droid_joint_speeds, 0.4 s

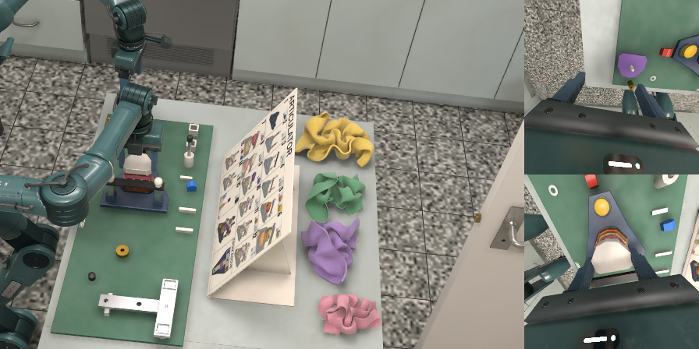R joints 91 5 -89 82 -89 91 -14, 451 49 97, 0 0 -100, 100 1 0, 63. L joints 103 68 -98 117 -84 92 41, 395 298 122, 0 0 -100, -14 -99 0, 90. Torso joints 376. Base. Camera 672 -1226 1543, 4 66 -75, 99 6 10

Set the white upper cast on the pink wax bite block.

[-0.01, 0.00, 0.00, 0.00, 0.00, -0.01, 0.00, 0.51, 0.00, 0.00, 0.00, 0.00, 0.00, 0.00, 0.00, 0.19, 0.000, 0.000, 0.000, 0.000]
